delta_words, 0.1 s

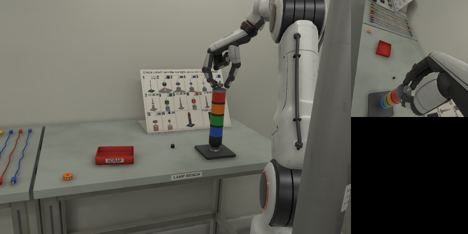R 170 186 1106, 1 100 0, -96 1 29, 24, tips 22 44 176, 34 90 178, 8 89 178, -14 61 79, -31 59 72. Camera 461, 1 28 96, 100 -4 0

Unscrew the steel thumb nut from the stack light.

R left 1 up 1 near 1 tipaway 1 cw 19 open 3t500498500i500501500m500502500r500498506l500498504
